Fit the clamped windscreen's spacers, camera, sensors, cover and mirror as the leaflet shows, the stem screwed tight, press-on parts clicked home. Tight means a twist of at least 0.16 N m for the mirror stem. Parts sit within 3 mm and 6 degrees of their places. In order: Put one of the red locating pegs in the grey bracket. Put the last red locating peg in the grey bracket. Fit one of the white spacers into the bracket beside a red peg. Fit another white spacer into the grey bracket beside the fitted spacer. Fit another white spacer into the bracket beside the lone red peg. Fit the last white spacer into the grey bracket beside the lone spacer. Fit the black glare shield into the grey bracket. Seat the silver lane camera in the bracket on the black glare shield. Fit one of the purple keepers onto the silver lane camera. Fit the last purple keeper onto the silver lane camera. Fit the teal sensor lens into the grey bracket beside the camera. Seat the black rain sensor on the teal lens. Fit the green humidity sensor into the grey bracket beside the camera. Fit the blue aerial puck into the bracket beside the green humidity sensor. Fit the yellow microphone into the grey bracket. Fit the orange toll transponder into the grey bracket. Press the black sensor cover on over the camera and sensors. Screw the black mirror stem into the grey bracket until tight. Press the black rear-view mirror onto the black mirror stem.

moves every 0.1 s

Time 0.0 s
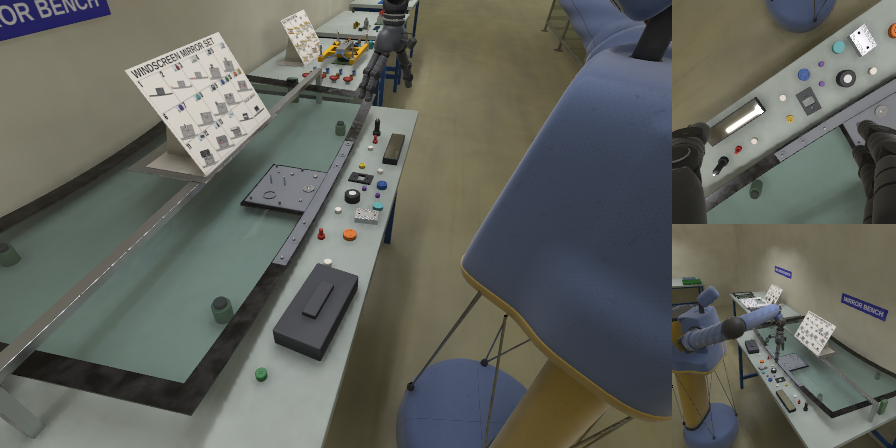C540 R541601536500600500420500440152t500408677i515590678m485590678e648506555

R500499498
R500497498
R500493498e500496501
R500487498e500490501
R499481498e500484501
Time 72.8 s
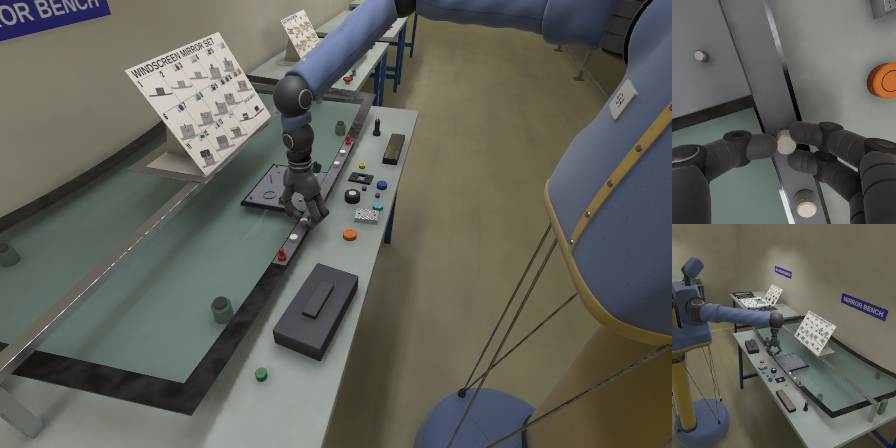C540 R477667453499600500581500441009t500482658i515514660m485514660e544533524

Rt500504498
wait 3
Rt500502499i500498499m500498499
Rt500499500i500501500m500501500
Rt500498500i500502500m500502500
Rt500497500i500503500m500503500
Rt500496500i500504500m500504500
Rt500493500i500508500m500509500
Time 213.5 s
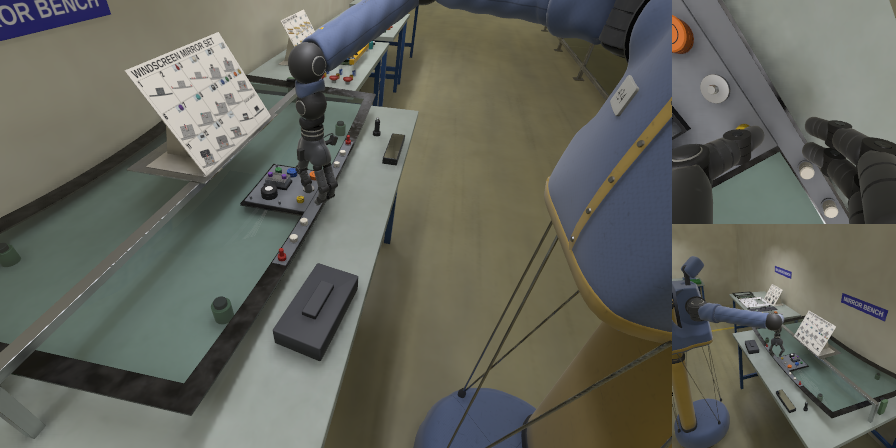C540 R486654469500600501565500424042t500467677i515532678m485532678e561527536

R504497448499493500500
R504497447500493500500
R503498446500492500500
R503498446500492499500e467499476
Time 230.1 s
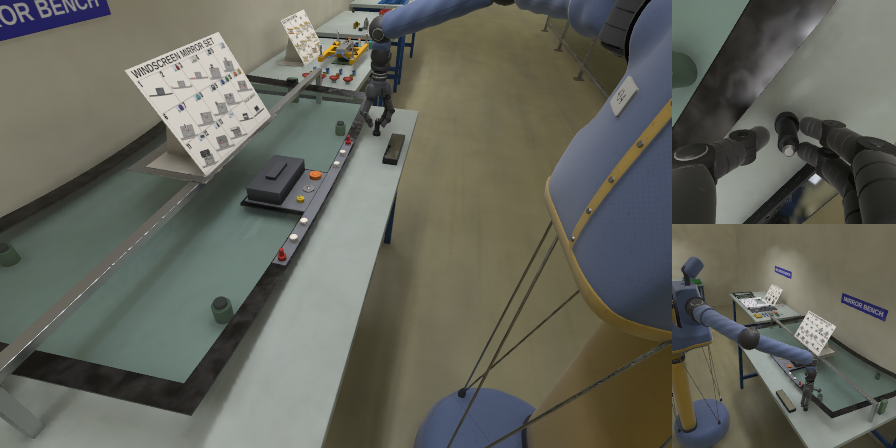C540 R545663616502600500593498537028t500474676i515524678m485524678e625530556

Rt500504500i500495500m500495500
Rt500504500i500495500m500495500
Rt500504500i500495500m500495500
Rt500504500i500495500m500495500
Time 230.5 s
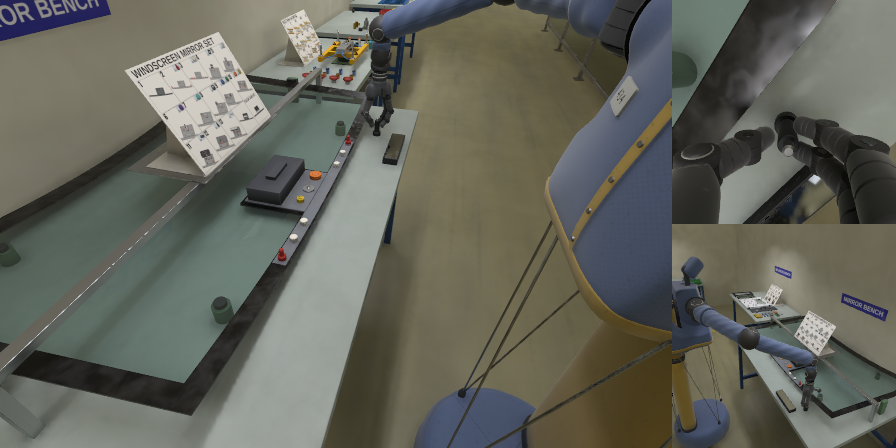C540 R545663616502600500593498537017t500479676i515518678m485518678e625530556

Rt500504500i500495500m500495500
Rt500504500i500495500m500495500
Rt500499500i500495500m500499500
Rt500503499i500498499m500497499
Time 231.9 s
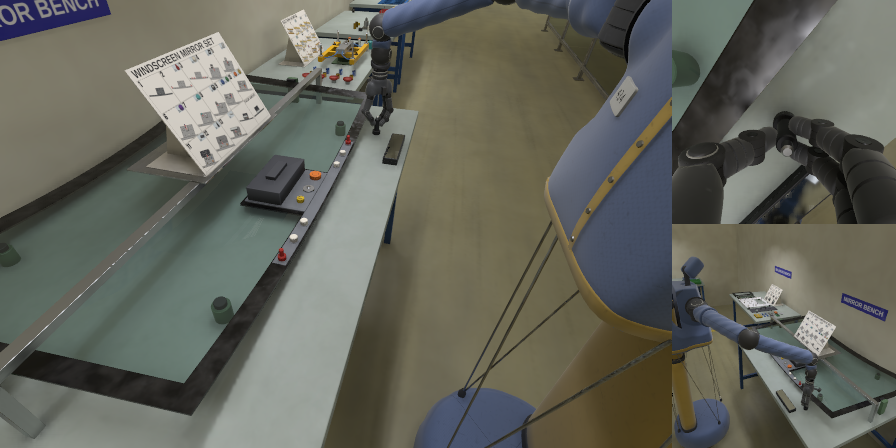C540 R545661616502600500593498537010t500483676i515515678m485515678e626530556

R496461491500492500500i500492497m500491497
R493458483500489500500t500511495i500491497m500490496
R488462475500488500500
R483470467500487499500
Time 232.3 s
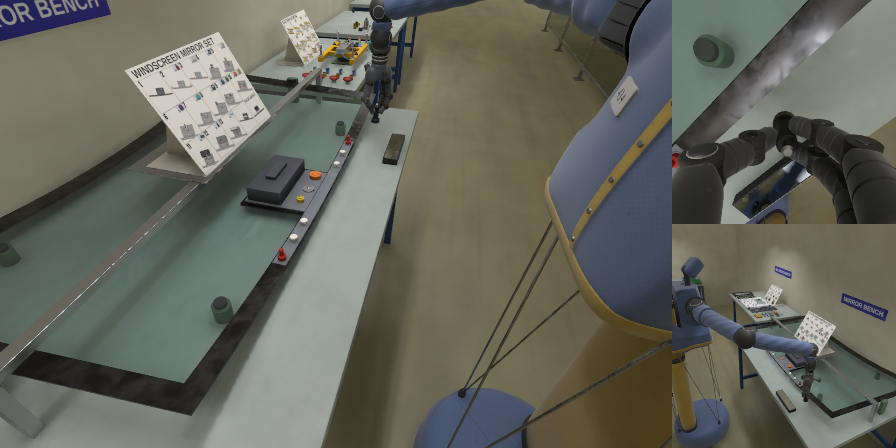C540 R542645610501600500587499550009t500483676i515514678m485515678e631526556

R479479459500487499500
R476486454499486500500e489493499
R476493452499486499500
R474496451499486500500
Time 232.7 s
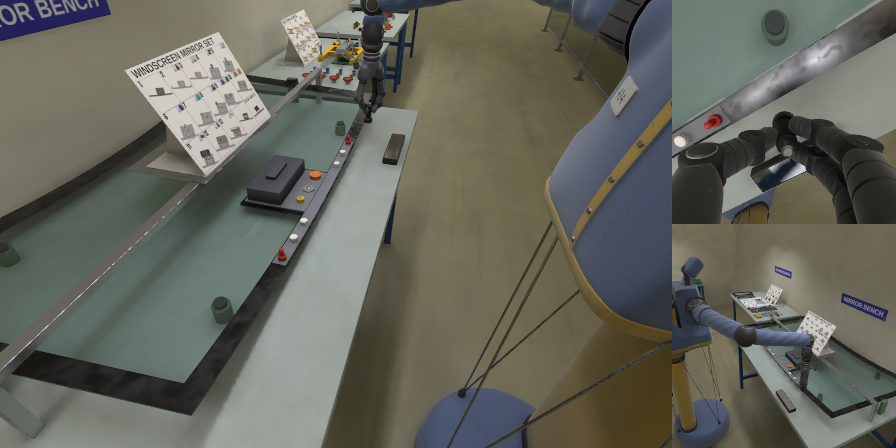C540 R532639593502600501575498566009t500483676i515514678m485515678e630523556

R474500450499486500500
R475501451499486500500
R475502451500486500500
R475501451500486500500e476496498
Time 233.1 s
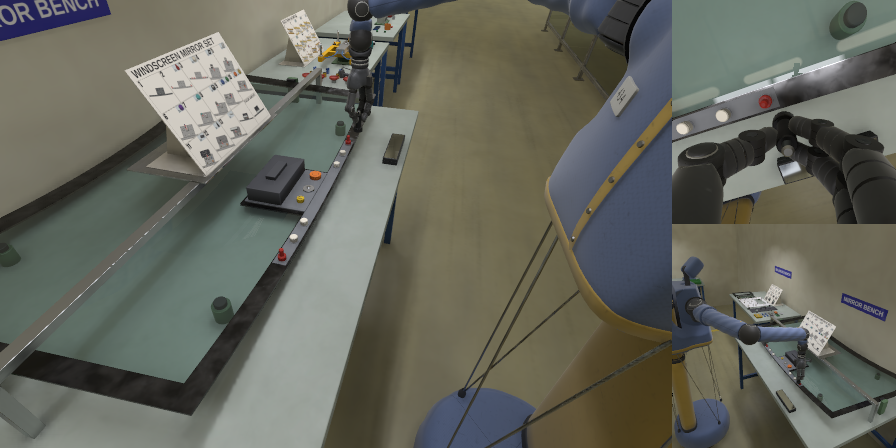C540 R521640573502600501560498580009t500483676i515514678m485515678e623523555

R475501450499486500500e473494497
R475501451499486500500e471493496
R475502452499486500500
R475501452499486500500
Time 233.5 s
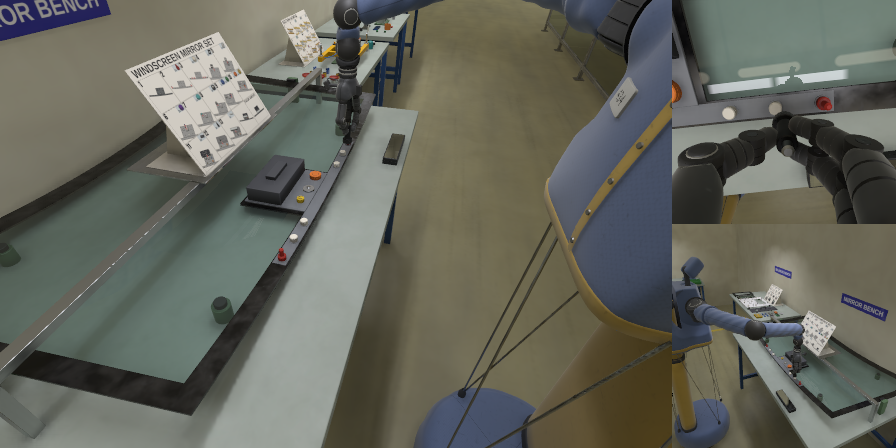C540 R510642553502600502542498591009t500483676i515514678m485515678e611520554

R475501451499486500500
R475501451500486501500
R475501451500486501500
R475501451499486500500e464495490
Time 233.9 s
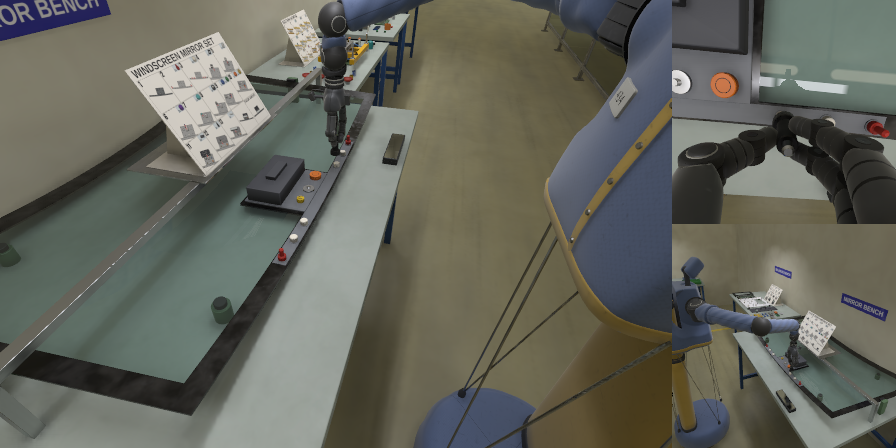C540 R499643532502600502522498597009t500483676i515514678m485515678e598519551

R475502451499486500500
R475502452500487500500
R475502452500486500500
R476503453499486500500
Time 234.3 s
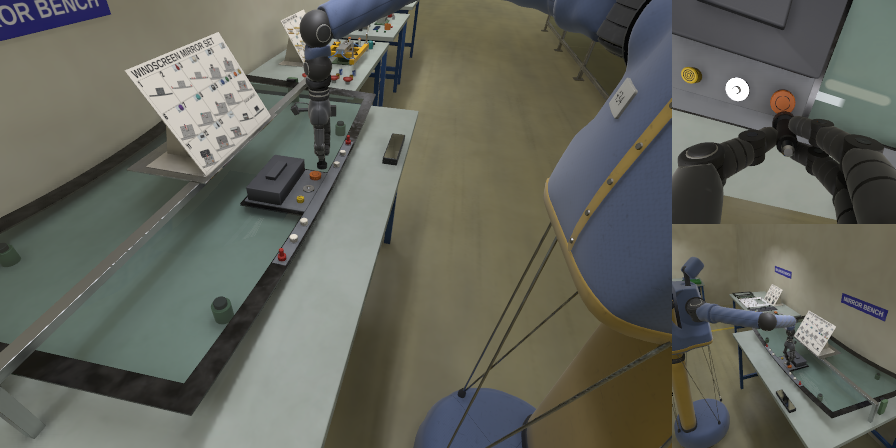C540 R488645512502600502502498600009t500483676i515514678m485515678e581517545

R477505455499487500500e462500483
R481507462500489501500
R487508474500492501500
R495507486
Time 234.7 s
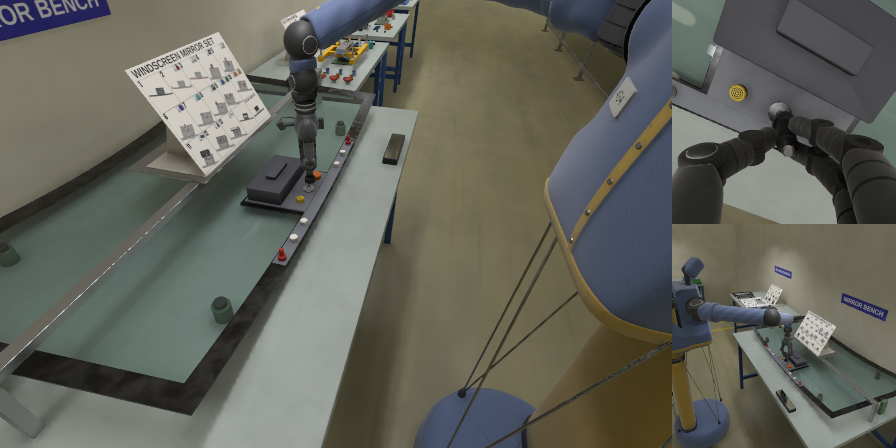C540 R480648497502600502486498599009t500483676i515514678m485515678e568517539

hold
R501499498
R501498499500499500500
R500498499500499500500
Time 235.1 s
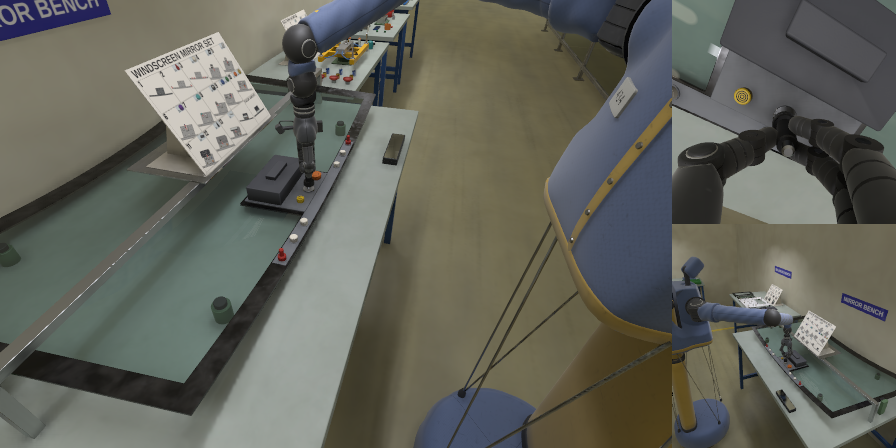C540 R479649496501600502485499599009t500483676i515514678m485515678e566518539

hold
hold
hold
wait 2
R501499499
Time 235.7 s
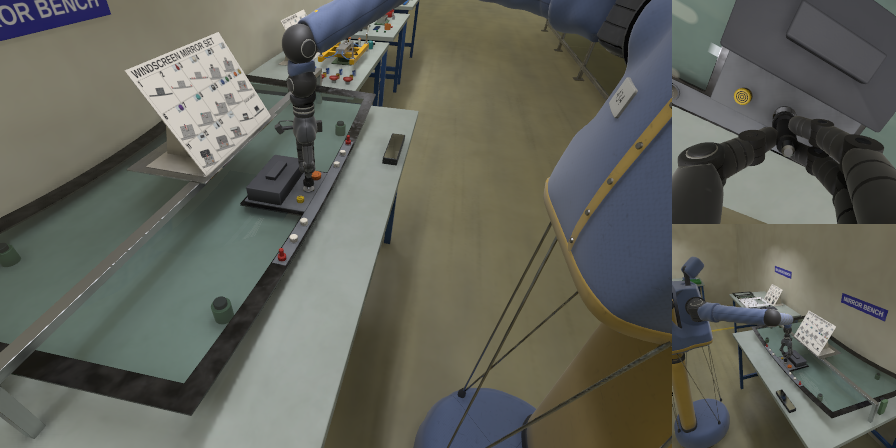C540 R479649496501600502485499599009t500483676i515514678m485515678e567518539

hold
hold
hold
R501497499
R501496499
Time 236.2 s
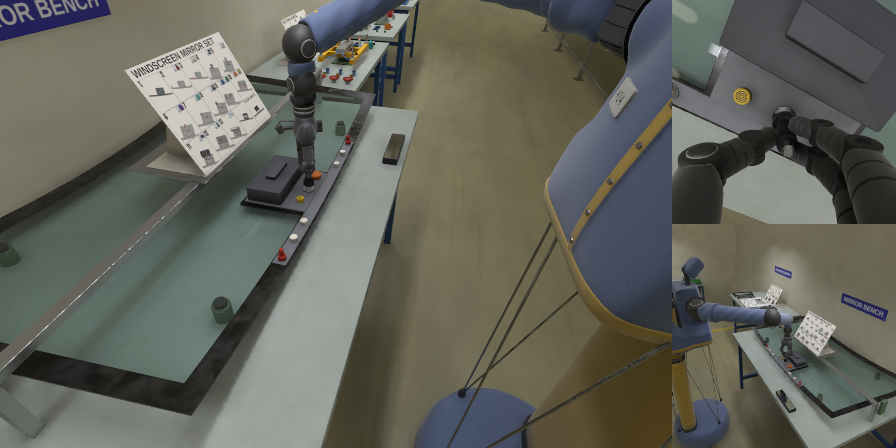C540 R479649496501600502485499599009t500483676i515514678m485515678e567518539

R501497498501500501500
R501498497502500502500
hold
hold
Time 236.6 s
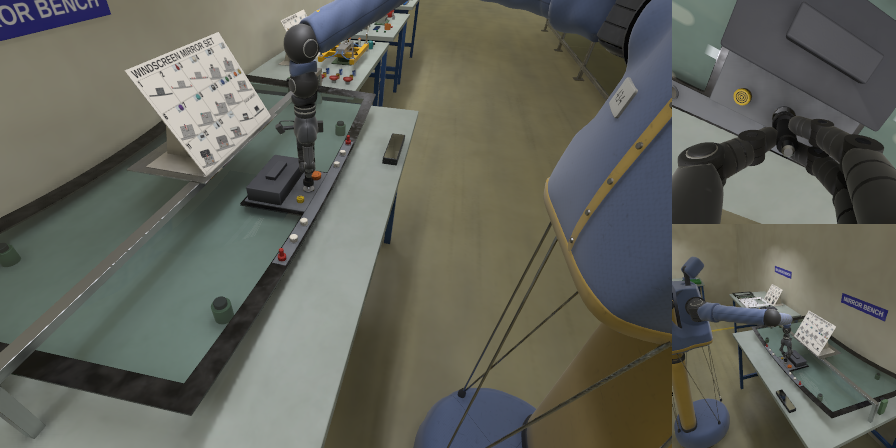C540 R479649496500600503485497599009t500483676i515514678m485515678e567518539

R500498499
hold
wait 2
R501499499
R502501499
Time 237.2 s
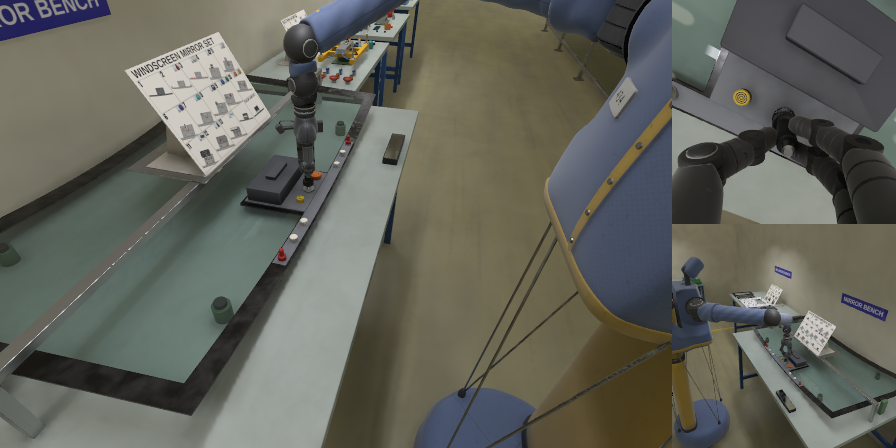C540 R479649496500600503485497599009t500483676i515514678m485515678e567518539

R502503499
R502504499
R502505498
R501505498
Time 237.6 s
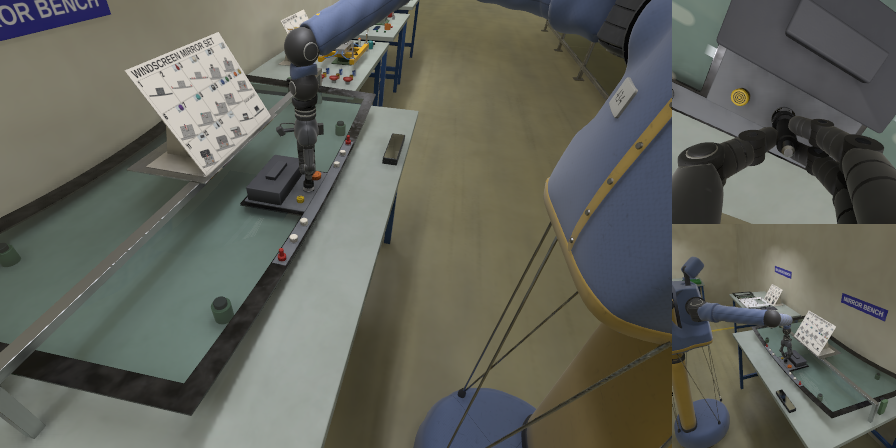C540 R479651496500600503485497599009t500483676i515514678m485515678e567519539

R501503499
R502497499
hold
hold
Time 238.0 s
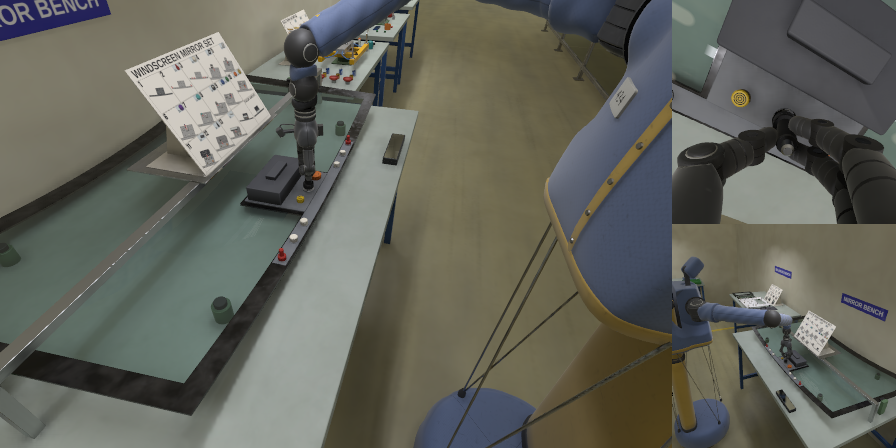C540 R479652496500600503485497599009t500483676i515514678m485514678e567519539

hold
hold
hold
R502498500499507499500
R502498500497516499500
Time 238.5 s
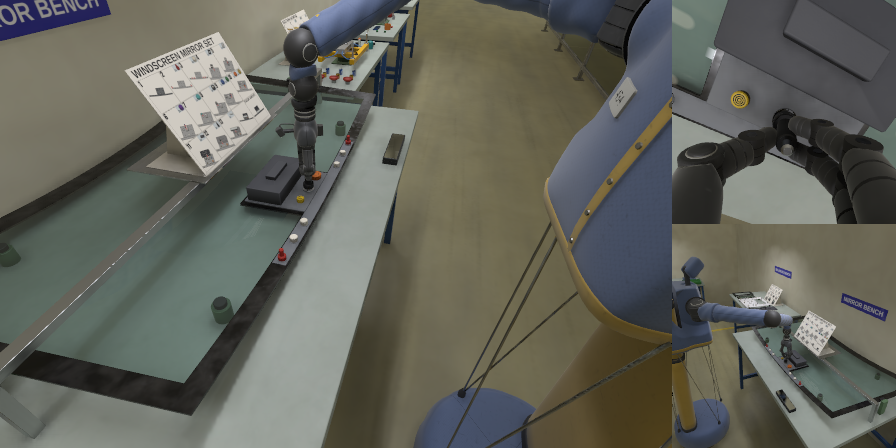C540 R479652496500600502491498600009t500483676i515514678m485514678e567519539

R501498500498531499500
R501498500499544500500
R500498500500550500500e501510501
R500498500500552500500
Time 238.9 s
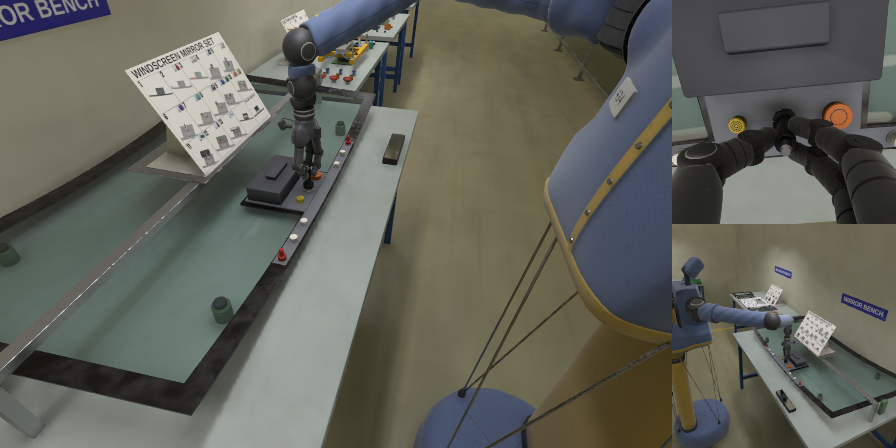C540 R479652496501600500550499586009t500482676i515513678m485513678e568523540

R500498500500552499500
R500498501500553499500
R500498501501552500500
R500498501501552500500e502508502
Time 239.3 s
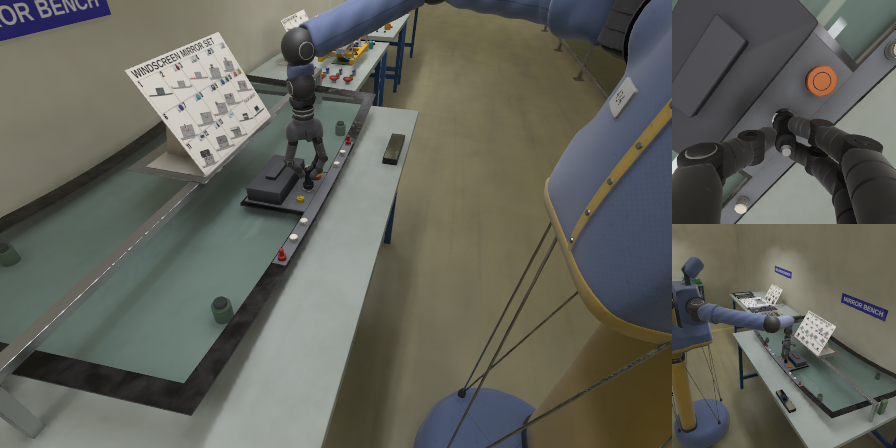C540 R478652496501600500596499527009t500482676i515513678m485513678e569528540

R501498502500551500500
R501498502500551500500
R501498502500551500500e503507502
R501498502501550499500
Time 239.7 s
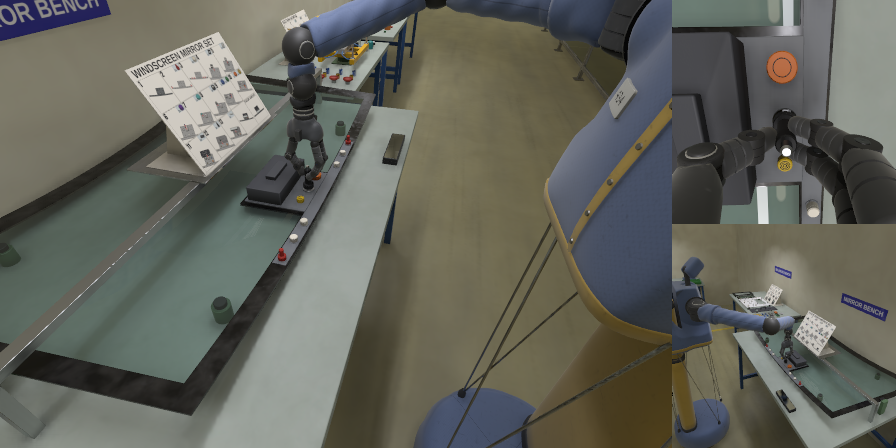C540 R478652497501600499589499455009t500482676i515514678m485514678e571530541

R501498502501549499500
R502498502501549500500
R503498502500549500500e504508502
R503498502500549500500
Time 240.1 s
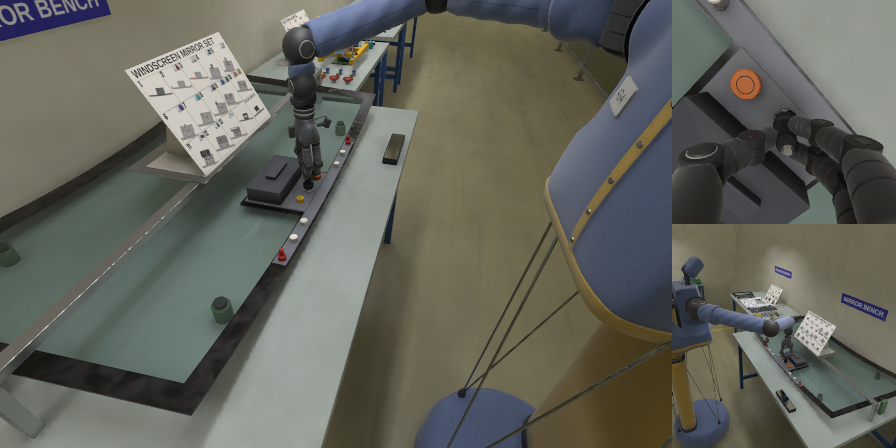C540 R479652497501600499538499408009t500483676i515514678m485514678e572534542

R503498502501549500500
R503498501501549500500
R504498501501549500500e502506501
R504498501500549499500t500510496i500490496e502505501
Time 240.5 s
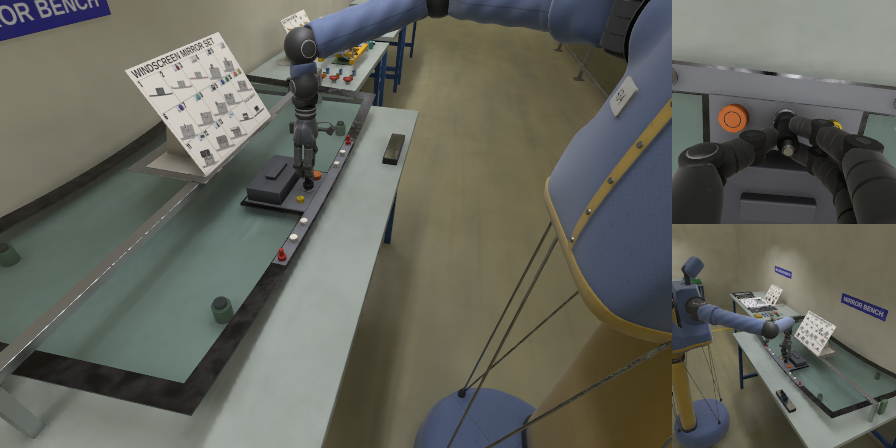C540 R479652497500600499468499405009t500484676i515515678m485515678e574536542

R503498500500550499500e501507500
R503498500501549499500
R503498500501549500500
R503498500501549500500e501507500
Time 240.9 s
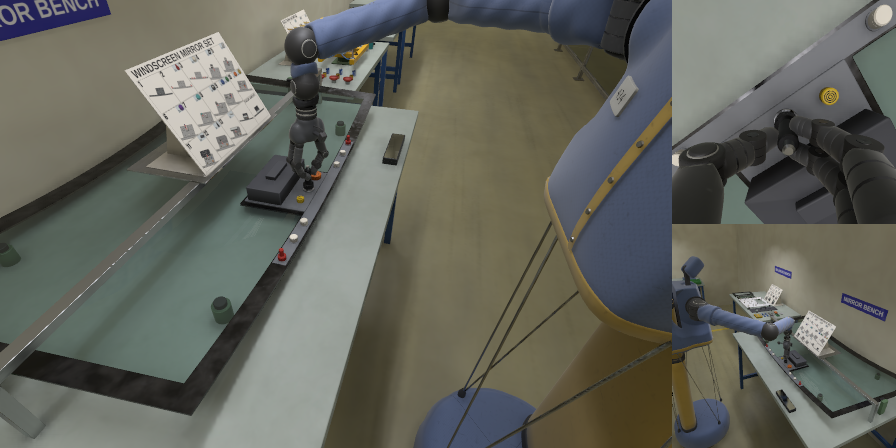C540 R480652497499600500414499449009t500484676i515515678m485515678e574539543

R503498500500549500500
R502498499500549499500
R502498499500549499500e498504499
R502498499501547499500
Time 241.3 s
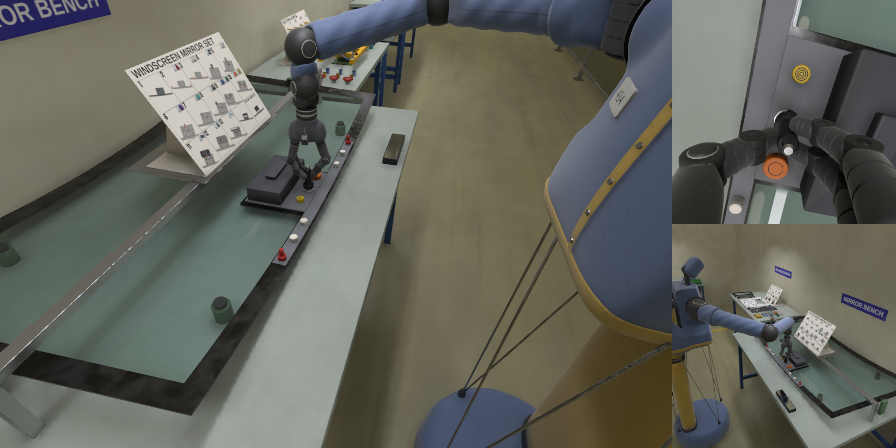C540 R480652496500600500402500518009t500484676i515515678m485515678e575541543

R502498500501537499500e498500499
R502498500500525500500e496491499
R502498501500512500500
R502498501500504500500
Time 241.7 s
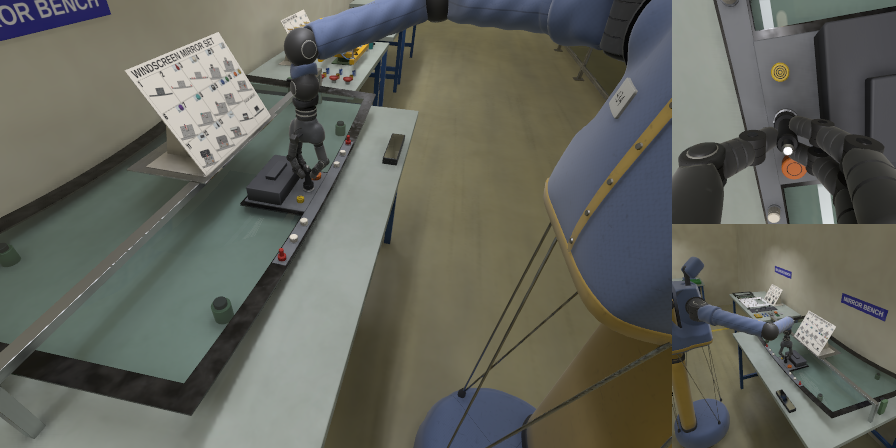C540 R480652496500600500412500547009t500483676i515515678m485514678e574539542

hold
hold
R501498499500500500500
hold
hold
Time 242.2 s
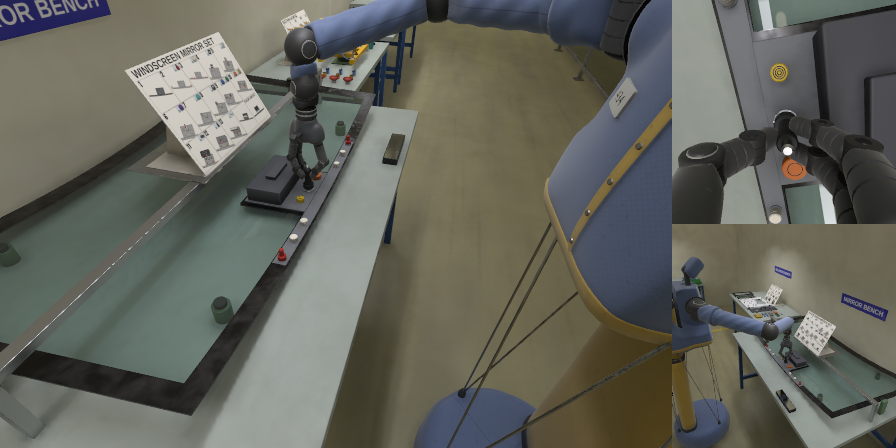C540 R480652496500600500412500548009t500483676i515515678m485514678e574539542

hold
R501498499500500500500
hold
hold
hold
R501498499500500500500
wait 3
Rt500508497i500491496m500492497
Rt500503499i500496499m500497499
Rt500499500i500501500m500501500
Rt500498500i500502500m500502500
Rt500497500i500503500m500503500
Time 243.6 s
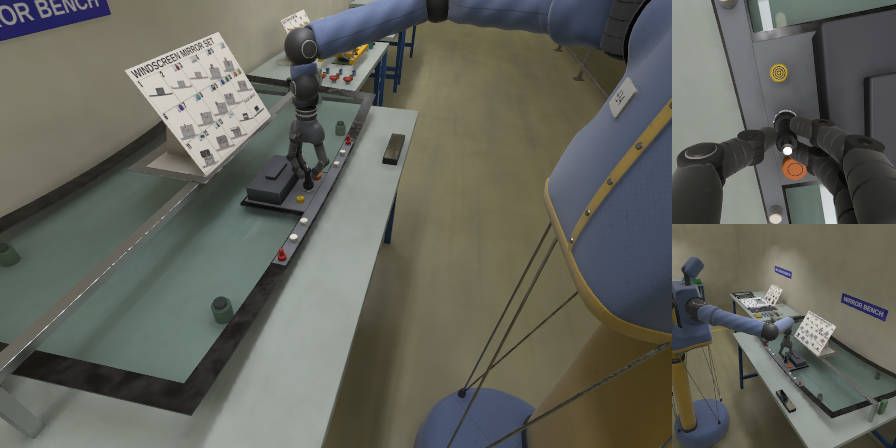C540 R480652496500600500413500549012t500481676i515516678m485516678e574539542

Rt500497500i500503500m500504500
Ri500503500
Rt500500499
Rt500501500
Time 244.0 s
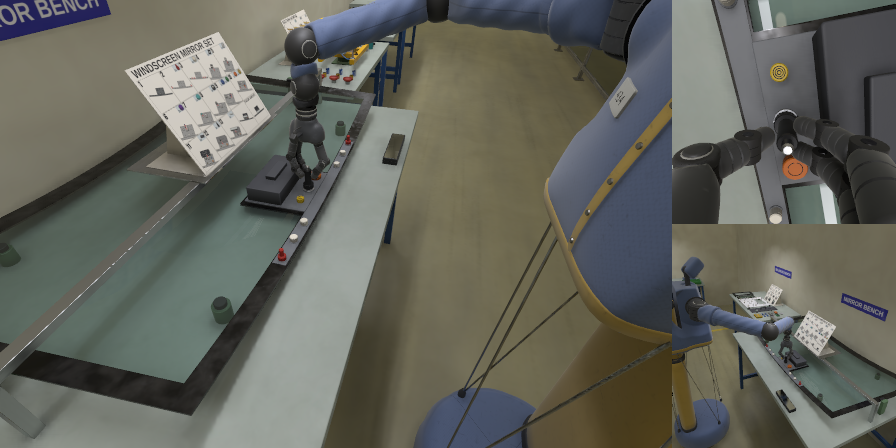C540 R480652496500600499413500549018t500479676i515520678m485519678e574539542

R501498499501493500500t500499500i500502500m500502500e497495499
R502498500501486500500e496488499
R502498501501473500500e496487499
R502498501500460500500t500499501
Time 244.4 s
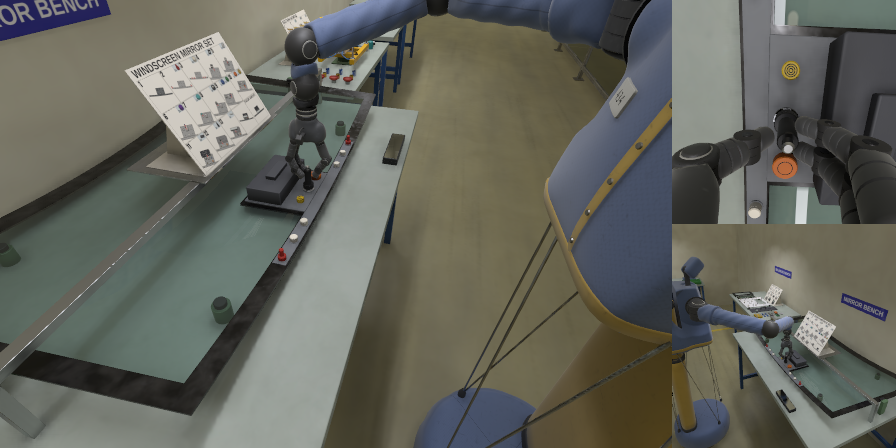C540 R480652497500600501402500521021t500478676i515521678m485521678e573535542

R502499500500453500500e500493500
R501498501500451500500
R500498500500450500500
R500498500500450500500e497496499
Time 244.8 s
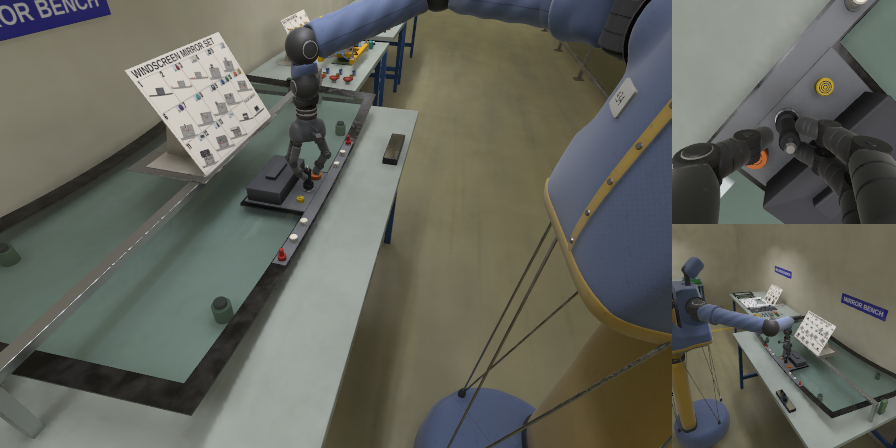C540 R480652497500600500412500452022t500477677i515522678m485521678e573532542

R500499500500450501500
R500498500500451501500e498492500
R500498500500451500500
R499497499500451500500
